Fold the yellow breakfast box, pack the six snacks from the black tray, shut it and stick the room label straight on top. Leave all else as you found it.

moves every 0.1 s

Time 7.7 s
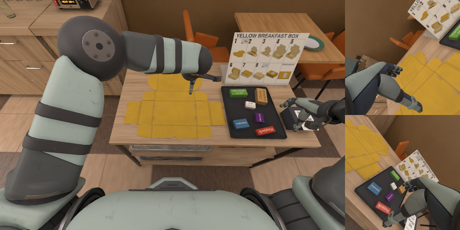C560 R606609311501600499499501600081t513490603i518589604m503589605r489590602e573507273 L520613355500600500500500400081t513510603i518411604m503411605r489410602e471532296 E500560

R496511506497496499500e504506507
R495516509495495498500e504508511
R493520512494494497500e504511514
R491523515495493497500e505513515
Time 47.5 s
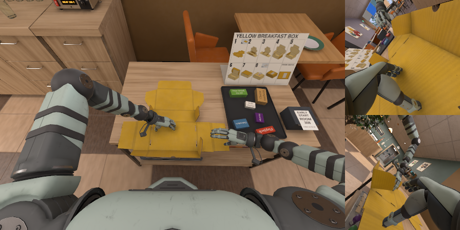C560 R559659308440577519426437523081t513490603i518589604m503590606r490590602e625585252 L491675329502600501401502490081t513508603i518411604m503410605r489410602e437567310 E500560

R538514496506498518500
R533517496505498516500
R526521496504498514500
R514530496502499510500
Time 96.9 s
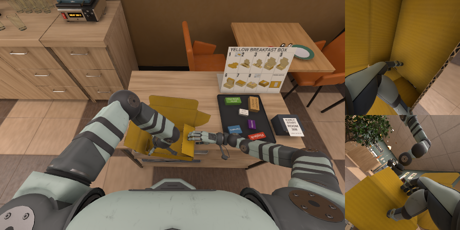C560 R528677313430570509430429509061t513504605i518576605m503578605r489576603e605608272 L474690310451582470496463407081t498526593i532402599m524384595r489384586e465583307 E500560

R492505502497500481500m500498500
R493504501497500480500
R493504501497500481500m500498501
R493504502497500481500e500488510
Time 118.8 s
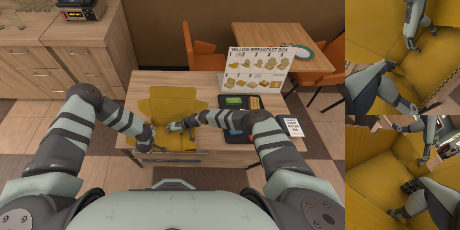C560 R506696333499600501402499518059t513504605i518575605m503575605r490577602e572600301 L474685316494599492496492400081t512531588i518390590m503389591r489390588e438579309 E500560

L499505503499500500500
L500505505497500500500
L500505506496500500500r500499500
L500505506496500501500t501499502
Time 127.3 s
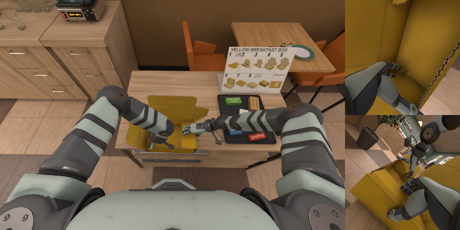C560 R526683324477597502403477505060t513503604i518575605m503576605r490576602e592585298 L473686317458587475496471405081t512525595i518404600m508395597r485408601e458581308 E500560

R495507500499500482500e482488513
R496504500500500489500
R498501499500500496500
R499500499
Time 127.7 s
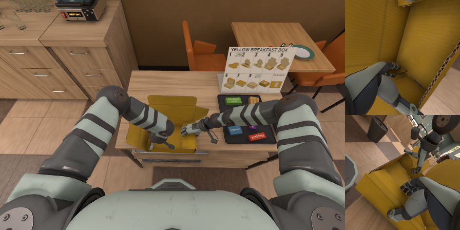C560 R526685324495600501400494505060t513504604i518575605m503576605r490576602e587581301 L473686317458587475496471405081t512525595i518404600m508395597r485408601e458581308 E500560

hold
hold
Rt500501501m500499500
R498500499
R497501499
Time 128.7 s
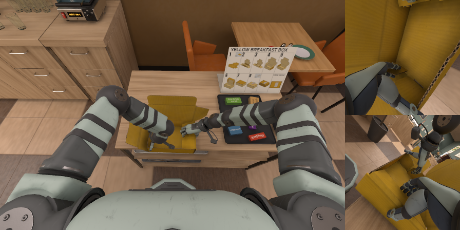C560 R525685323495600501400495505054t513506605i517571605m503573605r490572602e587581301 L473686317458587475496471405081t512525595i518404600m508395597r485408601e458581308 E500560

R501501500500500499500t504544488i499477496m500488498
R501502500t504539487i499480496
R499502500500499499500t505538480i500475491m501482496r500498500
R499502500500499498500t504528484i500477491m501483497r500495500
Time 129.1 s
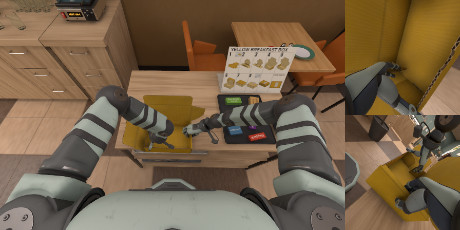C560 R527687323497600501400497505007t514535600i517551603m504558603r490570602e586582301 L472686317457587475496470405081t509525595i518403600m506393596r485408601e457581308 E500560

R498501501t503522488i499479491m500486497r500492500
R500501501500500499500t503524486i497477489m500490498r500490500
R502502500500500498500t503526484i497477489m500490497r500489500
R504504501t503528484i497477489m500489497r500489500
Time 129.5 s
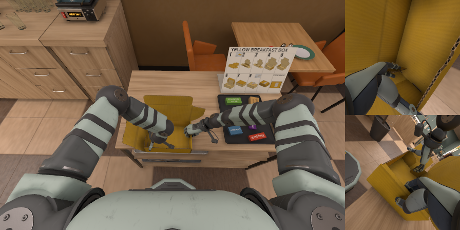C560 R528687324498600501400498504003t514535601i519550604m504551603r490559602e586582302 L472686317457587475496470405081t510525595i518403600m506393596r485408601e458581308 E500560

R505506501t503528483i498476488m500489496r500489500
R506508501
R506510501m501488495r501493497
R507512501t505529481i499478490m501489496r501491497
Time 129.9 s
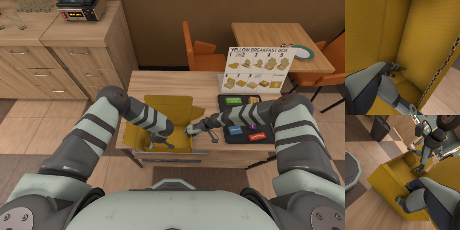C560 R528687324498600501400498504003t514535601i517550604m503551603r489551603e586582302 L473686317457587475496470405081t511525595i518403600m506392596r485408601e458581309 E500560

R508513501
R508515501r500493497
R508516500
R508518500
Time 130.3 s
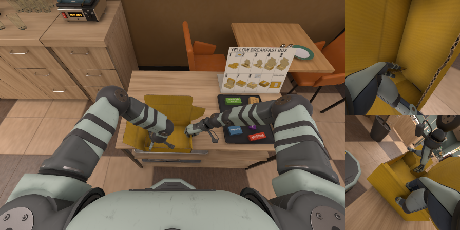C560 R528688325497600501400497503002t514535601i518550604m504551603r489551602e586583303 L473686318457587475496470405081t511525595i518403600m506392595r485408601e458581309 E500560

R508520500
R509521500
R510522500
R511521500499502499500t504529481i499478489r501494498
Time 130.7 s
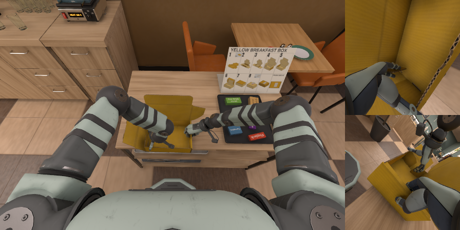C560 R528688326496600502400496503002t515535601i518550604m504551603r489551602e586584303 L473686318458587475496470405081t511525595i518403600m506392595r485408601e458581310 E500560

R514519500499502503500
R516516500499501507500
R517515500500501508500
R517514500500502505500
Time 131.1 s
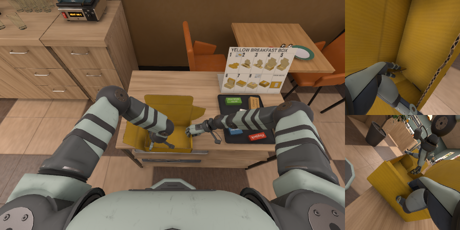C560 R530689325483599502401483502002t515538599i517552605m504553604r489553602e590588299 L473686318458587475496470405081t511525595i518403600m506392596r485409601e459581309 E500560

R515513499499502501500
hold
hold
R506511498504503495500t503520489i500481492m500489496r501494498
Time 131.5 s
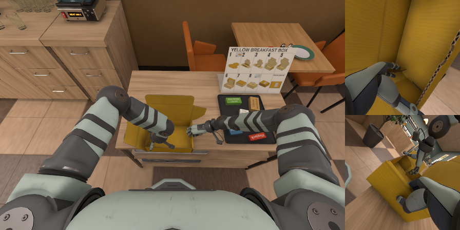C560 R531689325480598502402480502002t514538599i517553605m504553605r489554603e591589298 L473686317458587475496471405081t513525595i518403600m506392596r486409601e459581309 E500560

R503510498510504493500t501507497i500493498m500496499r500498499
R500510499513503492500t500501500i499500500m500500501r499500500
R498509499513503493500t500501500i499500500m500499500r500499500 L500502499
R497507499515503494500e503507496
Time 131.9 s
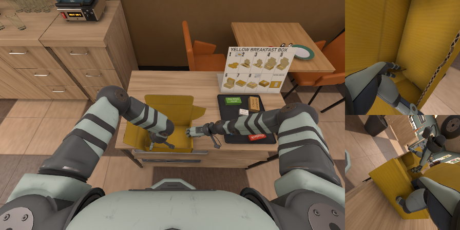C560 R529690325488597520401487503006t514536600i517554605m504555606r489555603e591587298 L473686317457587475496470405081t512525595i518403600m506392596r485409601e458581308 E500560

R497505498517502496500m500499499
R498505498518502496500t499495502i501500500
R498505498518502497500t500499501i501497499m500498499r500497499
R498505498518501497500t501507498i500493498m500496499
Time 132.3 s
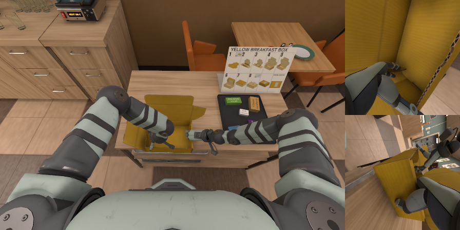C560 R529691325494591541400492503009t513533602i517554605m504554605r489554603e593591295 L473686317457587475496470405081t512525595i518403600m506392596r486409601e458581308 E500560

R500504497516501497500t502516494i500490497m500495499
R500506497510501498500t502517493
R500509498t501515494i500495498r501497499
R500512498t500509497m500497499
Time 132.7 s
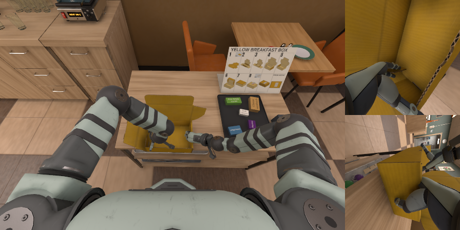C560 R529692326497582557400493504005t514533602i518550604m504551605r489552602e593595293 L473686317457587475496470405081t512525595i518403600m506392596r486409601e458581308 E500560

R501514498t500505498i499498499m500498499r500499500
R501515498t500503499i499500500m500500499
R501514498503499498500t500501500i500501501
R502514498t500501500i500502501m500501500
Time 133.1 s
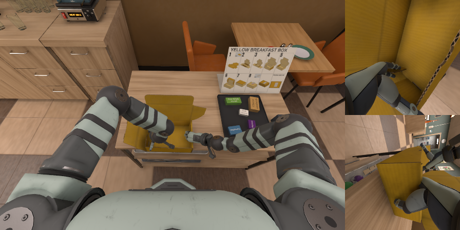C560 R528692326496583556400493504008t513530603i517550604m504551604r489551602e592596294 L473686318457587475496470405081t512525595i518403600m506392595r486409601e458581309 E500560

Rt501504499i500499500m500500501r500499500
Ri500499500
hold
Rt501507498i500499499m500499499r500499500
Rt503520492i500491497m500495498r500497499
Rt505533481i499483492m500491495r501495498
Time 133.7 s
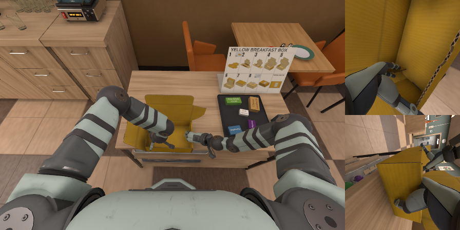C560 R528692326496583556400493504005t513531603i517548604m504549604r489550602e592595294 L473686318457587475496470405081t512525595i518403600m506392595r486409601e458581309 E500560

Rt506538475i499481490m500490495r501494498
Ri501481490m500490495
Rt507537475
hold
Rr500494498
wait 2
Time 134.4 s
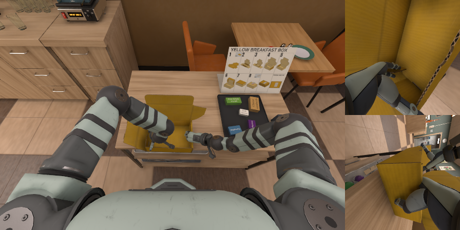C560 R528692326497583555400493505003t512532603i516547603m503548603r489549602e592595294 L473686318457587475496470405081t512525595i518403600m506392595r486409601e458581309 E500560

L498501499498500494500t500500499i500499499m497506502r502496499
L496499499498500489500t500503498i500494496m497503500r502493496e469493504
L495498499498500487500t500504496i500489492m498499497r502486491
L495497499498500486500t500504495i500489491m498498496r501484489
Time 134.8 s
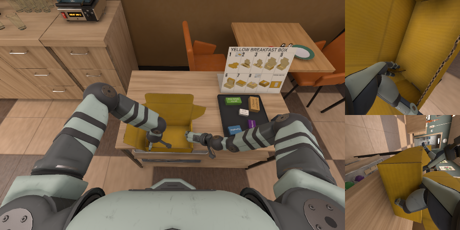C560 R528692326497583555400494505003t512532603i516547603m503548604r489549602e592595294 L472686317469592474492470405081t512528593i518398596m505391594r486403598e448578310 E500560

L496497500498499486500t500503497i500493494m498499498r502486490
L497496500498499487500m498500499r503491493
L497496500499500487500r504493494
L496495500499500487500r504495495
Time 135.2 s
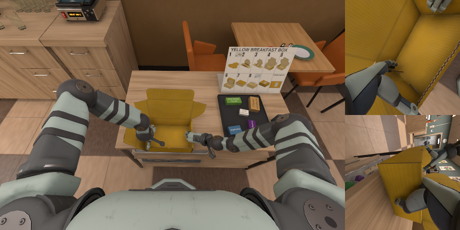C560 R529692326497583555400494504003t512532603i516547603m503548604r489549602e592595294 L471684317488595472486471405081t512531590i518391591m504389590r488389588e433575309 E500560

L495491500500500490500
L496486501500500494500m498502501
L497482502r503498498
L497479502500500498500m498501501r504498499
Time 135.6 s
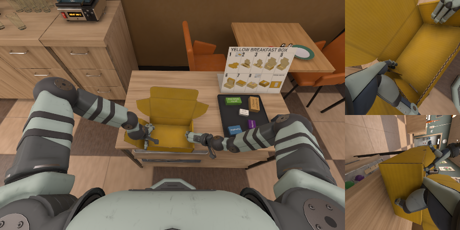C560 R529693326497583556400493504003t512532603i516547603m503548603r489548602e593596294 L470679317498596472483472406081t512531590i518391591m504391591r488388587e424570307 E500560

L498477502
L498477501r505499499
L498485501m497499500
L498495500m495499500r506500500
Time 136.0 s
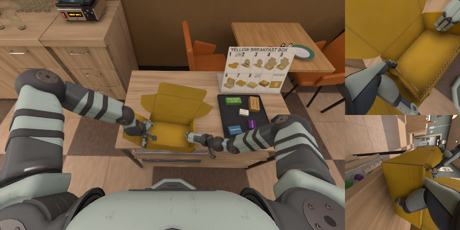C560 R529693326496581558400493503003t512532603i516548603m503547603r489547601e592597293 L469670317499596472483472406081t512531590i518391591m506391592r487388586e422563306 E500560

Lm495499499r507501500
Lm494499499r507501501
Rt505529484i501485493m501493497
Rt501511496i501495498m500498499r500499500 Lm493499499r508502501
Rt500499500i499500500m500501500r500501500
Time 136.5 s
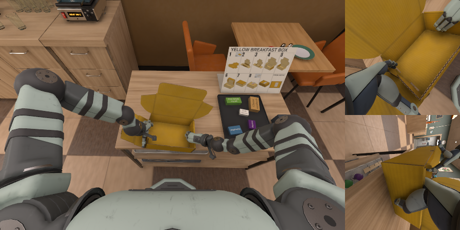C560 R529693326496581558400493503004t512531603i517548603m503548603r489547601e592597293 L469670317498596471483471406081t512531590i518391591m505391592r487388587e422563306 E500560

Ri499501500 Lr509503501
Rm500501500r500501500 Lm492498498r509503502
Rt501500500i500501500m500501500r500502500 Lr509504502
Rt501498499i500503500m500503500r500503500 Lr510504502
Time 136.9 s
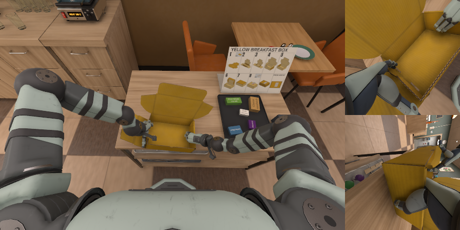C560 R529694325496582557400493503008t512529603i516550604m503549603r489549601e592597293 L469670317498596471483472406081t512531590i518391591m505391592r487388587e422563305 E500560

Rt501492500i500509501m500508501r500509500 L500499500m492498498
Rt501487501i501513502m500511502r500511501 Lm491498498r511505502
Rt501486501i501510501r500510501
Rt501489501
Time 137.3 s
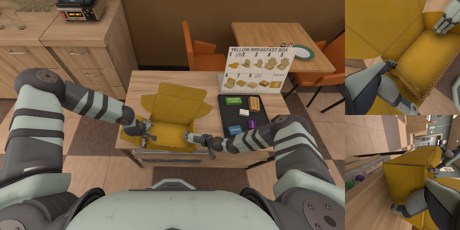C560 R529694325497582556400494503033t513516604i517562605m503560605r489560602e592596293 L469670317498596472483472406081t512531590i518391591m505391592r487388587e422563305 E500560

Ri501500500 Lm490498497r512506503
hold
Rm500501500 Lm490497497
Rt499501500 Lr513507503
R501504500t499503500
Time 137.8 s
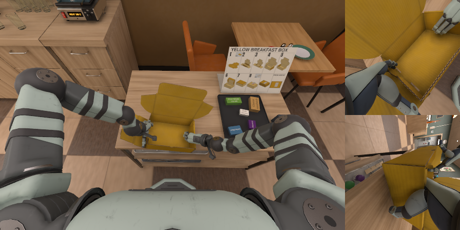C560 R529694325497582556400494503037t513512604i517562605m503561605r489561602e592597293 L469670317498596472483472406081t512531590i518391591m505391592r487388587e422563305 E500560

R500501500t499504500 Lm489497497r514507504
R500499501503501500500 Lr514508504
R499496501503501501500t500504500
R498494501 Lr515509503
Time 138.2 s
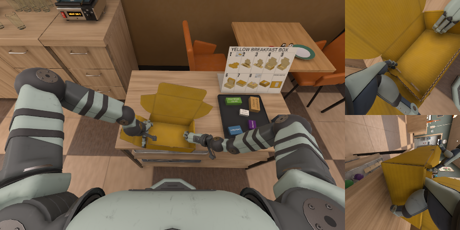C560 R529692325497581558400493504033t512516604i517562605m503562605r489561602e592596292 L469670316498596472483472406081t512531590i518391591m504391592r487388588e422562305 E500560

R498494501501500501500
R498496500t500502500 Lm489497496
Lr516508503
Rt500502501 Lm489496496r516508503
Lr517508503
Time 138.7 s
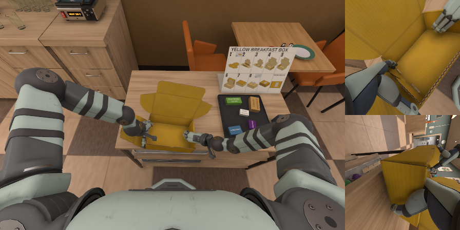C560 R528691325496581558400492504032t513517604i517562605m503562605r489561602e593595293 L469670316498596472484472405081t512531590i518391591m504391592r487390588e422562305 E500560

Rt500499500i500502500m500502500r500503500
Rt500494500i500505500m500506500r500506500 L500502499m488497496r517509503e495506499
R500498498t500489499i500508500m500509500r500509500 L499506499m488497496r518509504
R500489491t500485499i500510500m500510500r500511500e508495497 L498507499
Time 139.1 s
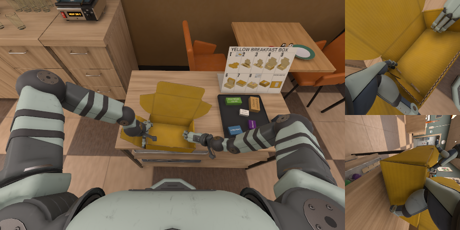C560 R528691325496581558400492504042t513512605i517567605m503567605r489567602e593595293 L469672316498596472484472406081t512531590i518391591m503390591r488389588e422564305 E500560

R501478485t500484499i500510500m500509500r500510500 L497507499r518509503
R500473487495500499500t500487499 L498506499
R498475493490499498500t500494499 L498506499
R496479501485499498500t500502500 L497507499
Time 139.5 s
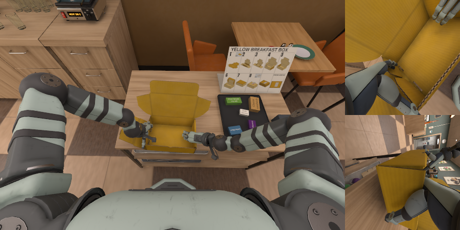C560 R528681321497585552400494504067t512497604i517576605m503576605r489577602e598586293 L468675316498596472483472406081t512531590i518391591m503390591r492391589e421566305 E500560

R494484507483499498500t500505501 L496507500
R492486510482500498500t500505501 L497507500m489497497
R490487511481501498500 L498506498r513506501
R482490513482503499500e478490514 L499503498r512505501
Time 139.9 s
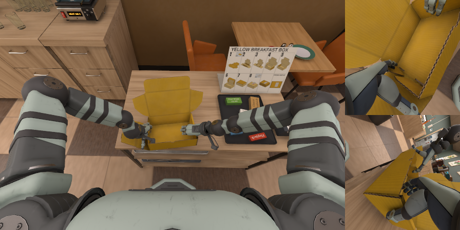C560 R525675324499596528400498505062t512501604i517576605m503576605r489577602e593574299 L467678316499596471483472406081t512531590i518391591m503390591r493393590e421569304 E500560

R473495514483506500500 Lm489497498r512504500
R465503514484508501500 Lr511502499
R461511514486508501500t500502500 Lr511498497
R466526511491506501500t501504500 Lm493504502r507493495
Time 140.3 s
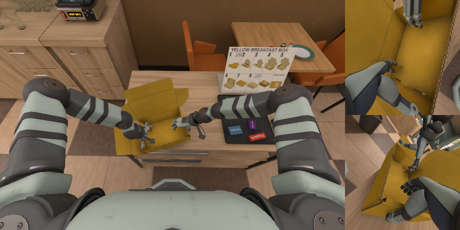C560 R512677329500600504401500515065t512498604i517576605m503576605r489577602e579577305 L466679316499596471484472405081t512531590i518389589m494383586r498400594e420569304 E500560

R474539507 L502499499m498507504r504492495
R484542502 Lm502507504r498492495
R490537500t500501500 Lm506505504r493494496
R493529499 Lm506505504r492494496
